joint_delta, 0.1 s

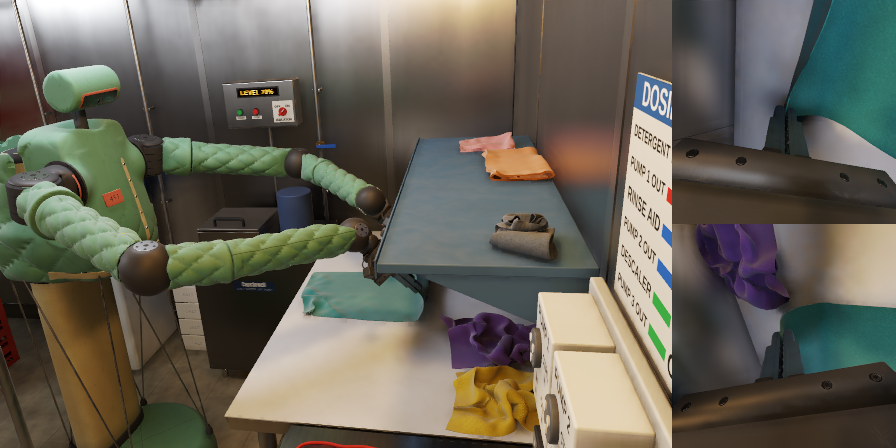R joints 82 27 -89 76 -133 53 -37, 1081 -87 998, 71 11 -70, -69 -11 -72, 2. L joints 78 34 -84 82 40 -61 -29, 1056 174 998, 72 2 -69, -69 -2 -72, 2. Torso joints 717. Base. Camera 1308 -1340 1646, -30 89 -34, 95 30 -8

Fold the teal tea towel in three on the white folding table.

R503518502539493517516499 L501513504535496479513499 B500500500
